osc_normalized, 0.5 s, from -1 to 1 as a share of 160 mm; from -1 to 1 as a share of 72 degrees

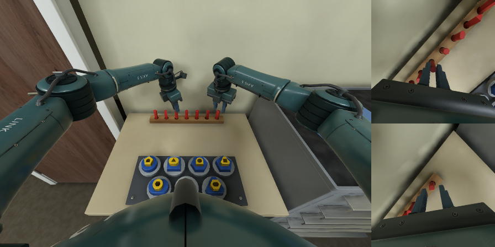R 621 -161 94, 15 -12 -98, -60 -80 1, 31. L 627 46 88, 10 -18 -98, -87 -50 0, 14. Base. Head 0 46. Camera 111 0 514, 70 0 -72, 0 -100 0

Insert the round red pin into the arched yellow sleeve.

[0.021, 0.007, -0.028, 0.001, -0.003, -0.011, 0.44, -0.514, -0.188, 0.286, 0.000, 0.000, 0.000, 1.00, 0.000, 0.000, 0.000, 0.000, 0.000]
